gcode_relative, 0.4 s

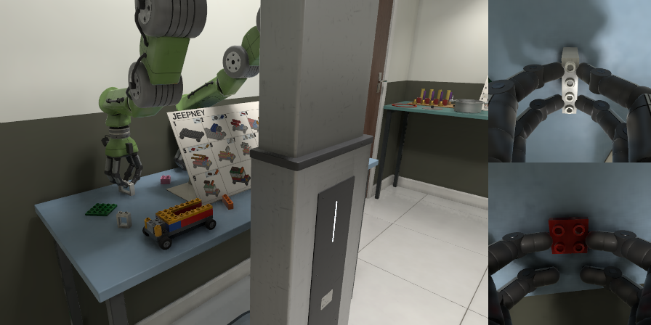R 540 -134 -3, 0 0 -100, 13 99 0, 27, tips 18 -22 130, 18 22 129, -18 17 129, -18 -18 128. L 479 163 41, 0 0 -100, 21 -98 0, 9, tips 18 13 145, 18 -13 145, -18 -12 145, -18 13 145. Base. Camera -461 535 413, 69 -66 -31, -69 -72 0

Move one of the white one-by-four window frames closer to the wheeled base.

T1 G91 G1 X0.1 Y0.1 Z6.9 A0.0 B0.0 C0.0 S10.9
T1 M100 (thumb) 0.0 1.7 0.1
T1 M100 (index) 0.0 -1.4 -0.1
T1 M100 (middle) 0.0 -1.2 0.4
T1 M100 (ring) 0.0 1.7 0.1
T2 G91 G1 X0.0 Y0.0 Z0.0 A0.0 B0.0 C0.0 S0.0
